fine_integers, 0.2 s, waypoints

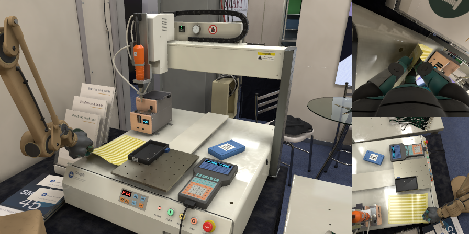R 314 521 40, 45 56 -70, 55 45 71, 0, tips 0 -11 120, 8 5 119, -8 5 119. Camera 324 -603 595, 30 88 -36, 95 -33 -1
31405,52149,4028,10876,24916,11059,0,0,-1068,11977,840,485,11918,-833,481,11914

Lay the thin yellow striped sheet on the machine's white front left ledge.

31755,51307,3979,10366,25282,11177,0,0,599,10825,-61,-16,11225,59,-14,11227
